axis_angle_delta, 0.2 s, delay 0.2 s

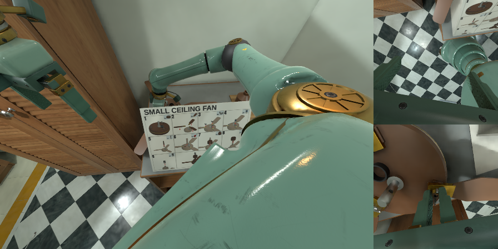R 515 -270 889, 11 10 -99, -67 74 0, 12. L 404 -4 1208, 0 0 -100, -89 -46 0, 110. Base. Head -46 54. Camera 106 -52 1394, 40 -42 -81, -72 -70 0

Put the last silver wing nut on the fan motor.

right position: 0.0 0.1 -0.4; rotation: 0.03 -0.97 0.24 0.1; gripper: 0.0
left position: 0.0 0.0 0.0
base: 0.0 0.0 0.0
